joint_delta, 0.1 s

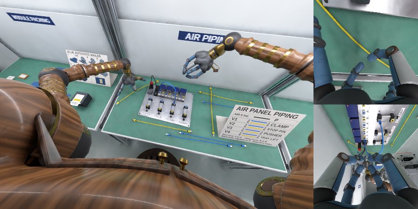R joints 43 91 -96 98 115 -57 -88, 706 -40 341, -3 58 -81, -69 58 44, 27, tips 0 -23 178, 23 0 179, 0 23 179, -23 0 179. L joints 60 74 -109 89 74 -71 84, 677 411 60, 0 0 -100, -63 -77 0, 20, tips 0 20 163, 146 0 157, 0 -20 163, -145 0 159. Torso joints 443. Base. Camera 103 18 871, 49 13 -86, 25 -97 0

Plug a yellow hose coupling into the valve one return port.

R500500500500500500500501t500501500i500500500m500500500r500500500 L496480495482485508519499t500501500i500500500m500499500r498500499 B500500500
